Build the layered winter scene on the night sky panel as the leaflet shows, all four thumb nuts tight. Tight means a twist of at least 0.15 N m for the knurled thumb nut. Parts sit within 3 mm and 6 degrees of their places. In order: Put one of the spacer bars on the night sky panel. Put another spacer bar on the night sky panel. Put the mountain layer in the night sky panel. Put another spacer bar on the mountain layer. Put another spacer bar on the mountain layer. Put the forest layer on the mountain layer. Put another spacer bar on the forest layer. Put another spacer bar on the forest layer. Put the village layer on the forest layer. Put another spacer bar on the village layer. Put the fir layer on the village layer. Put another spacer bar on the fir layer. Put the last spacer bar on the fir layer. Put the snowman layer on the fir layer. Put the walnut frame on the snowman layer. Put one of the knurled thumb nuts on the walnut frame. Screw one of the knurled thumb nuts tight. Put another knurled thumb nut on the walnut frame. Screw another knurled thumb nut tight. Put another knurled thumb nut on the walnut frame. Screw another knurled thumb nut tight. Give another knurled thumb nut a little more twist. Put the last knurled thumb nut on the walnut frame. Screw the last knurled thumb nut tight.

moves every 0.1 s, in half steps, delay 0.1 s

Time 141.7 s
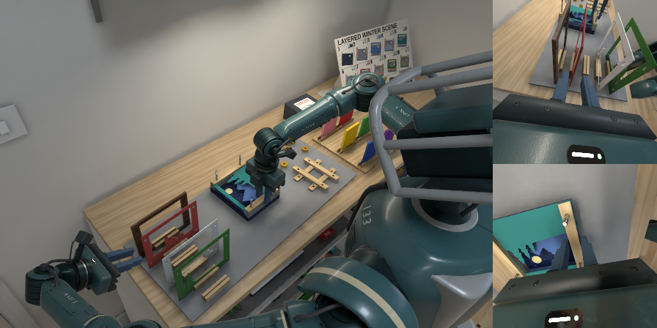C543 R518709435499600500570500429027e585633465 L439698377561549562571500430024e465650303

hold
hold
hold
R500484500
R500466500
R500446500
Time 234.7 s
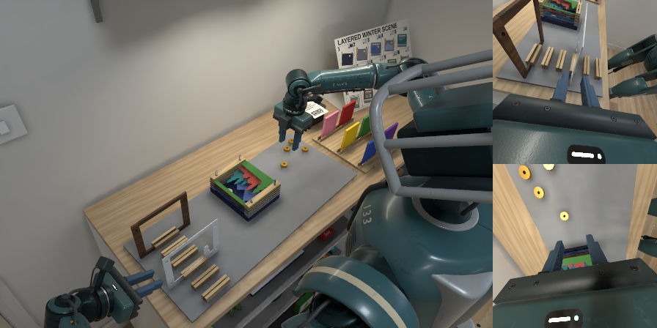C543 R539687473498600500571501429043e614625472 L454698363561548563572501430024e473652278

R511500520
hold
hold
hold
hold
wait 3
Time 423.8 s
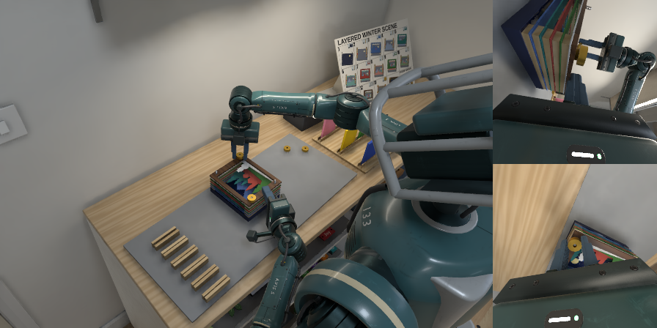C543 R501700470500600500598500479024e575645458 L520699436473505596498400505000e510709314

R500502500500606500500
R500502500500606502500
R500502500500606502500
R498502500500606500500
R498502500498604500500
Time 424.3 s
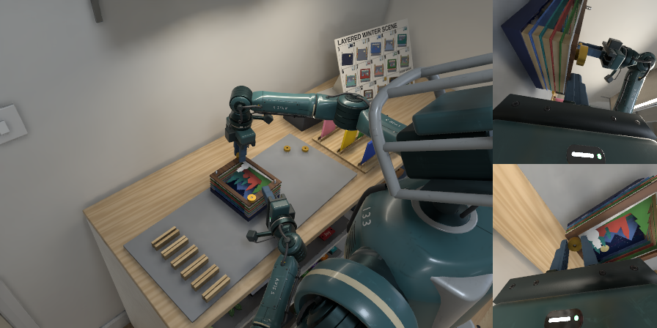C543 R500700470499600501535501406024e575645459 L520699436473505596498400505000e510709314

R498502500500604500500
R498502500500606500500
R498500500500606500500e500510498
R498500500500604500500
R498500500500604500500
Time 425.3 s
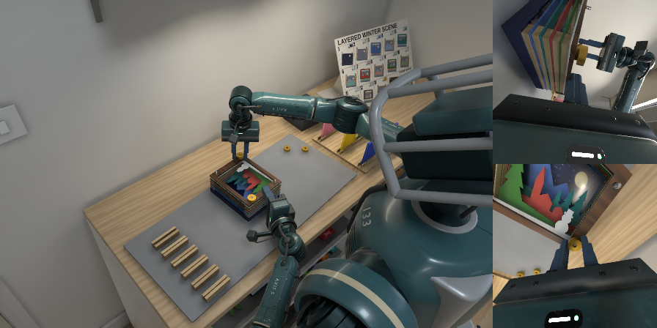C543 R500700471501600500400501509024e574648458 L520699436473505596498400505000e509709314

R498502500500604500500
R498502500500606500500
R498500500500600500500
R498500500500562500500
hold
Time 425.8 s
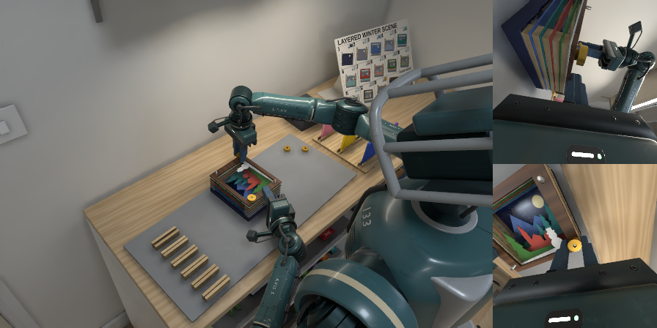C543 R501701471501600500452501588024e574649458 L520699436473505596498400505000e509709314

hold
hold
R498500500500500502508
hold
hold
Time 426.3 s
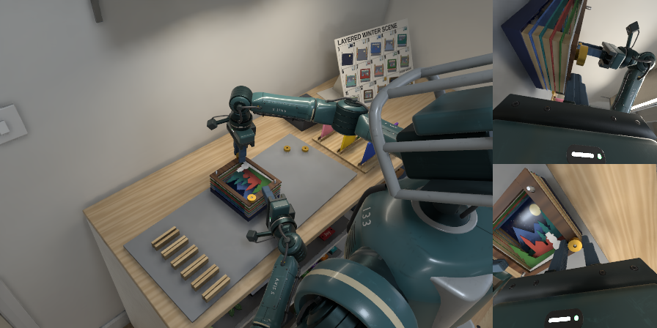C543 R501700470500600500461500592031e575649458 L520699436473505596498400505000e509709314

R500502502
R500502502500474498500
R500502500500432498500
R500500500500406500500
R500500502500396500500
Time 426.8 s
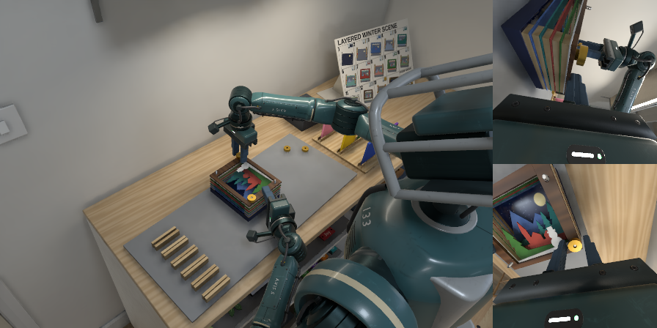C543 R501701470501600500432501574032e574649458 L520699436473505596498400505000e510709314

R500500502500394500500
R498500500500394500500
R498500500500396500500
R498500500500394500500
R500502502500396500500
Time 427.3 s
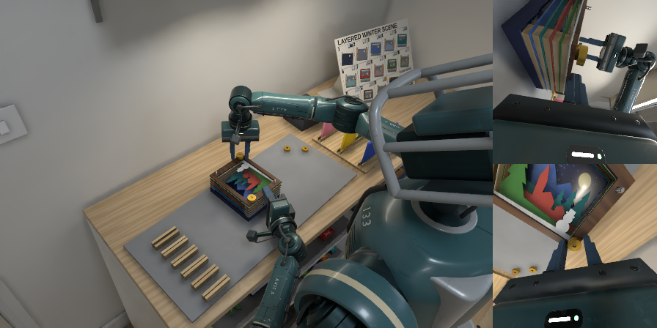C543 R500700471501600500402501482032e574647458 L520699436473505596498400505000e510709314

R500502502500394500500
R500500500500394500500
R500500500500394500500
R500502500498396500500
R500502500498396500500
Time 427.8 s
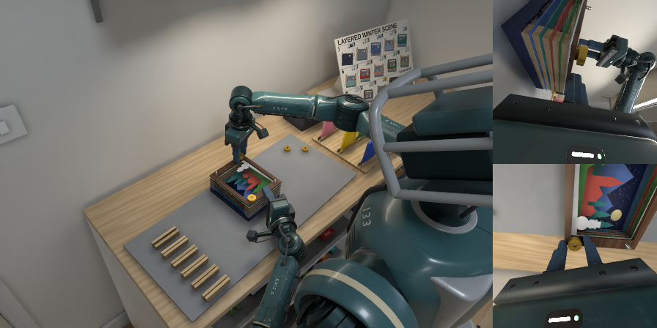C543 R500700470500600501463501407032e575646458 L520699436473505596498400505000e510709314

R498500500500394500500
R498500500500394500500
R498500500500396500500
R500502502500396500500
R500502500500396500500
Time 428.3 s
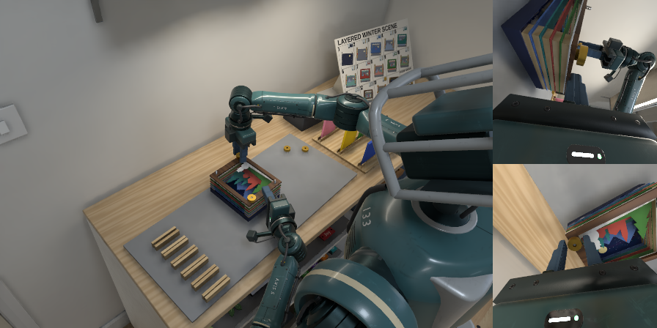C543 R500700470500600500558500419032e575645458 L520699436473505596498400505000e510709314

R500500500500396500500
R499500502500394500500
R500502502500394500500
R500502500500394500500
R500500502500396500500
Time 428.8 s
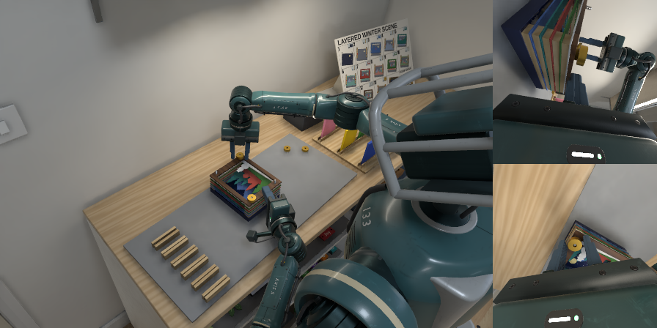C543 R501700470499600500600501506032e575645459 L520699436473505596498400505000e509709314

R499500502500396500500
R498500500500394500500
R500500500500420498500
R500500500500462498500
R498502500500490500500
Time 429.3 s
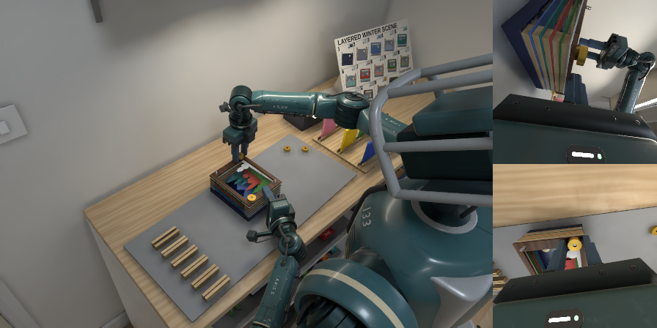C543 R501700470500600499561500580032e575644459 L520699436473505596498400505000e509709314

hold
hold
R500500502500502500490
hold
hold
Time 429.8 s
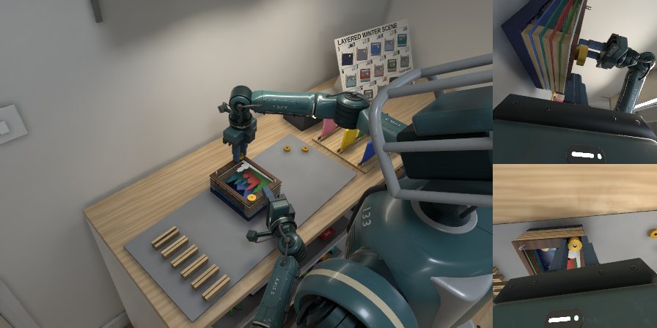C543 R501700470500600500560500580024e575644459 L520699436473505596498400505000e509709314

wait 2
R500500500500500500497
R500500500500500500497
R500500500500500500497
hold
R500500500500506500500
R500500500500544500500
R500500502500584500500
R500500502500602500500
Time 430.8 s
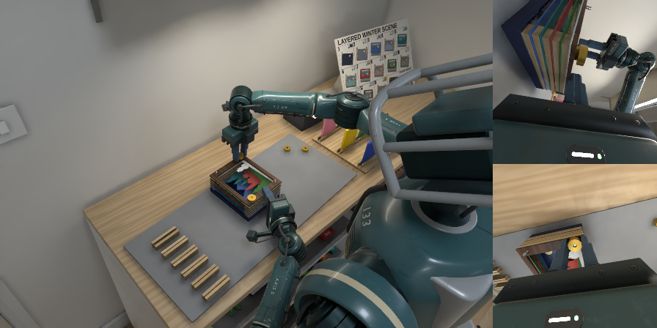C543 R501700470500600500577500564024e575644459 L520699436473505596498400505000e509709314

R500500500500606500500
R500500500500606500500
R500500500500604500500
R500500500500606500500
R498500500500606500500
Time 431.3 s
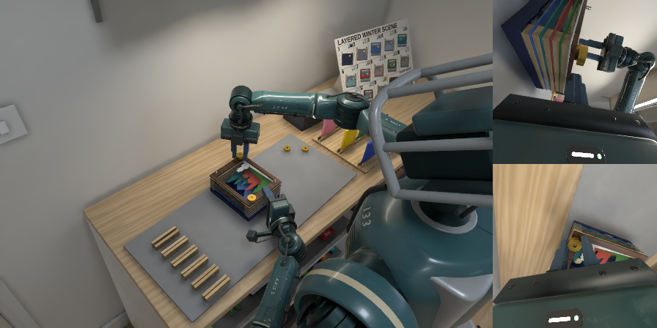C543 R501700470500600500595500470024e575644459 L520699436473505596498400505000e509709314

R498500500500606500500
R498500500500604500500
R498500500500604500500
R498500500500606502500
R498500500500604502500
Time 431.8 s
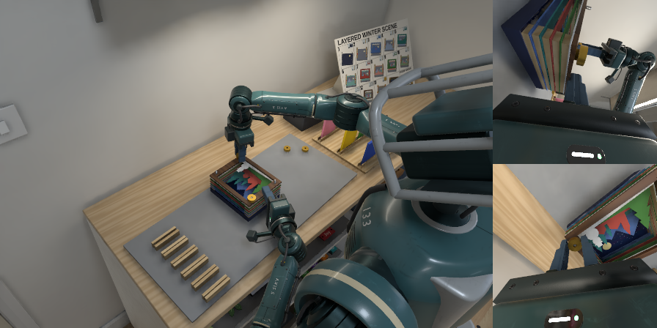C543 R500700470500600500525500403024e574645458 L520699436473505596498400505000e509709314

R498500500500604500500
R498500500500606500500
R498500500500606500500e500510498
R499500502500604500500
R499500502500604500500
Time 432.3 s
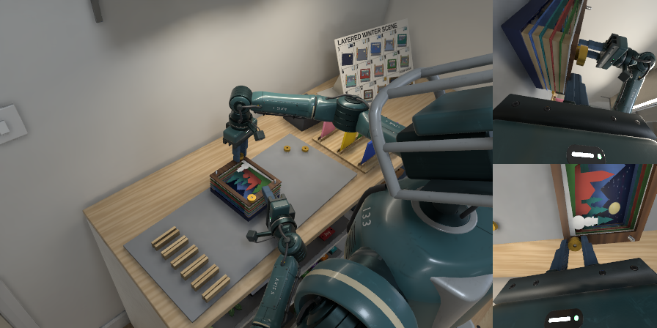C543 R500700470500600500432501427024e575647458 L520699436473505596498400505000e509709314

R499500502500606500500
R499500502500606500500
R500500502502604500500
R500500500502606500500
R500500500500606500500
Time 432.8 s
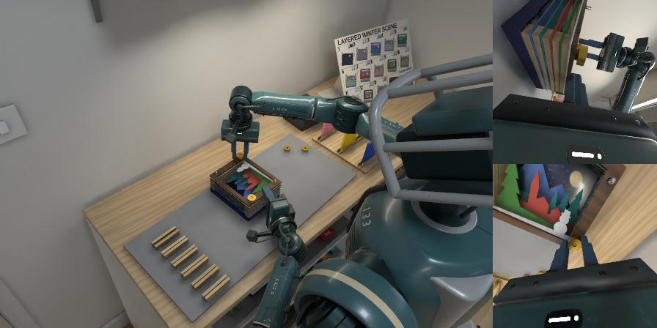C543 R501700471501600500402501518024e575648458 L520699436473505596498400505000e509709314

R498500500500604500500
R498500500500604500500
R498500500500598500500
R498500500500562500500
hold
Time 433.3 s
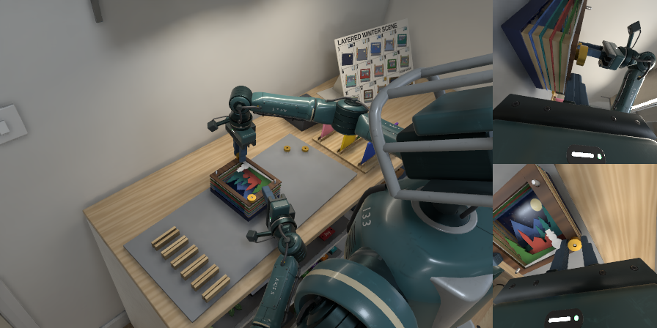C543 R501700471501600500457500590024e574649458 L520699436473505596498400505000e509709314

hold
hold
hold
R500500502500500500509
hold
hold
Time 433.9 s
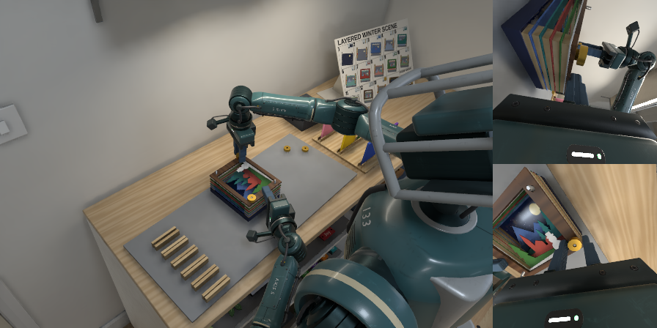C543 R501700471501600500460500592032e574649458 L520699436473505596498400505000e509709314

R500502500
R500502500500492500500
R500502500500456500500
R500502500500416500500
R498500500500398500500
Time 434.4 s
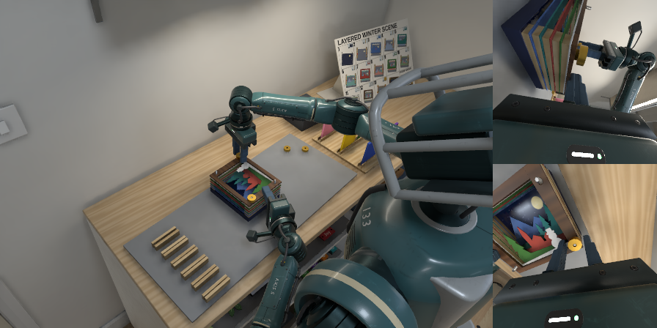C543 R501700471501600500440500580032e575649458 L520699436473505596498400505000e509709314

R498500500500396500500
R500500500500394500500
R500500500500394500500
R498502500500394500500
R498502500500394500500
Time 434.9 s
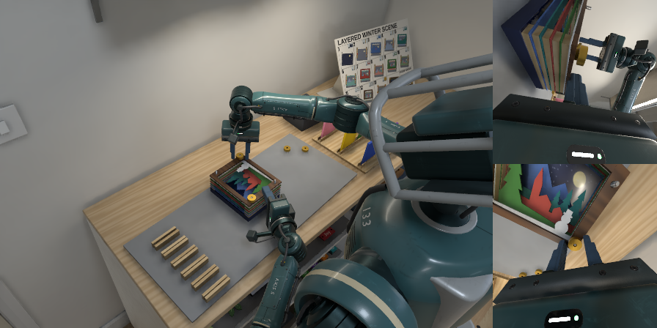C543 R500700471500600501400500492032e575647458 L520699436473505596498400505000e509709314

R500500502500396500500
R500500502500396500500
R500502500500396498500
R500502500500394498500
R500500500500394500500
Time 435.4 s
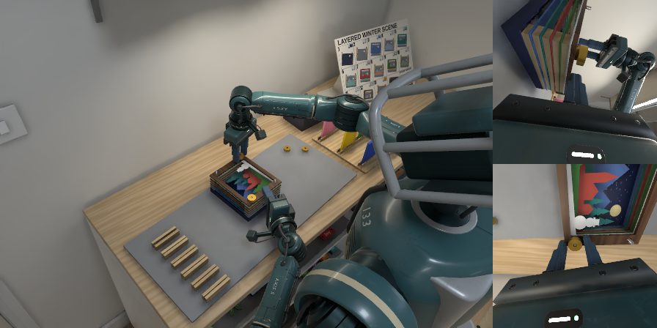C543 R500700470500600501453501411032e575646458 L520699436473505596498400505000e509709314

R499500502500396500500
R499500502500396500500
R500500500498396500500
R500500500498396500500
R500502500500394500500
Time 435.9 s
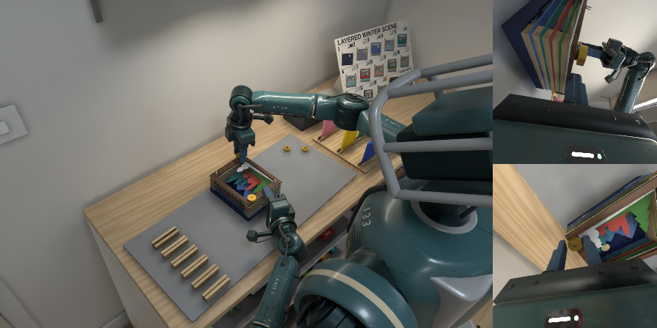C543 R501700470500600500549500413032e575645459 L520699436473505596498400505000e509709314

R498502500500394500500
R498502500500394500500
R500502500500396500500
R500500502500396500500
R500500502500394500500
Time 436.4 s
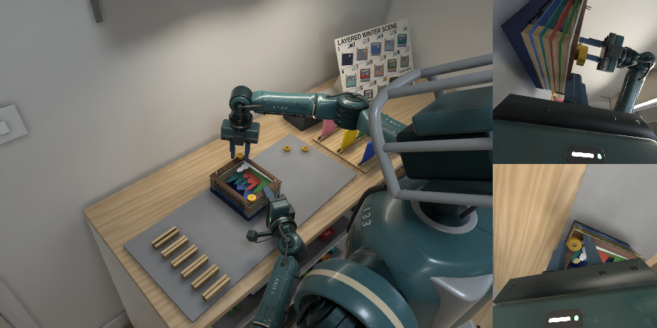C543 R501700470499600500600501496032e575645459 L520699436473505596498400505000e509709314

R500500500500394500500
R498500500500396500500
R498502500500402500500
R500502500500440500500
hold
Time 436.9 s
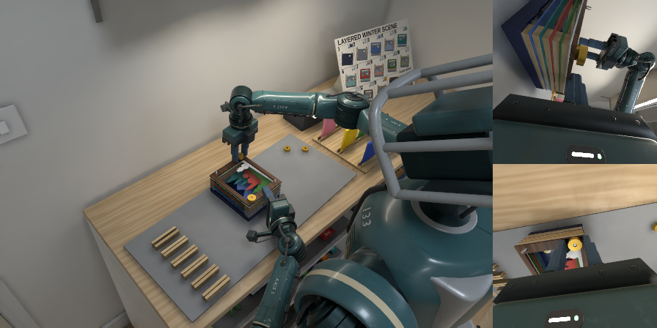C543 R501700470500600499562501578032e575644459 L520699436473505596498400505000e509709314

hold
hold
R499500502500500500489
hold
hold
hold
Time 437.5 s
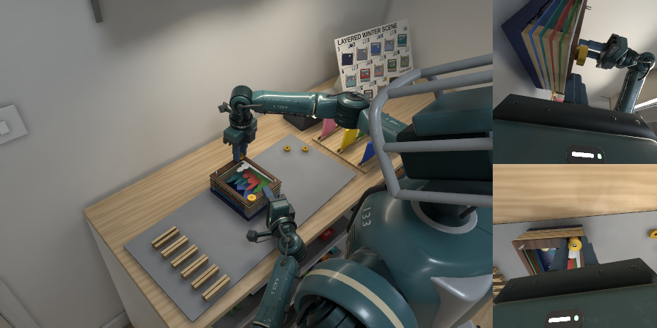C543 R501700470499600499559501580024e575644459 L520699436473505596498400505000e509709314

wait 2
R500502500500544498500
R500502500500590498500
R500502500500604500500
R500502500500604500500
R500500500500606500500
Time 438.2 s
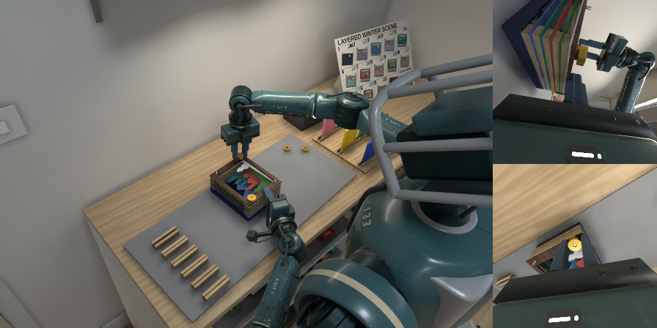C543 R501700470500600500592500539023e575644459 L520699436473505596498400505000e509709314

R500500500500606500500
R500500500500606500500
R500500500500606500500
R498500500500604500500
R498500500500606500500
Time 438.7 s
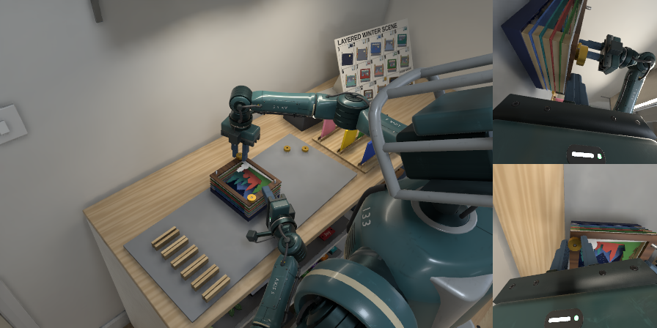C543 R501700470500600500582500443023e575645459 L520699436473505596498400505000e509709314

R498500500500606500500
R498502500500606500500
R498500500500604502500
R498500500500606502500
R498500500500606500500
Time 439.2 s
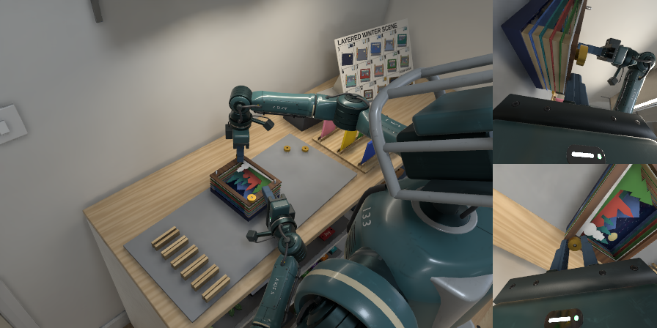C543 R500700470500600501496501400024e575645459 L520699436473505596498400505000e509709314

R498502500500600500497e500510498
R500502500500476500500e500500500
hold
R500500500500474500500
hold
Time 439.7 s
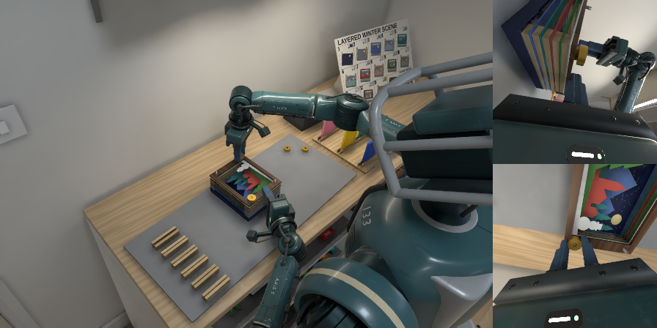C543 R500700470500600501466501406024e575645458 L520699436473505596498400505000e510709314

hold
R500500500500500500490
hold
R500500500500502500500
R500500500500506500500
